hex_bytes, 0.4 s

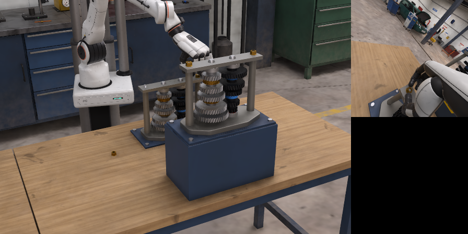R 73 656 1766, 0 100 0, 87 0 -49, 11, tips 24 43 154, 26 88 157, 9 63 108, -14 58 96, -30 56 86. Base. Camera 1676, -1 43 91, 100 2 0

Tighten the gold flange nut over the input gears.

800800800800800800FFD74A86D80189E79B7F5800800800800800800800800800800800800
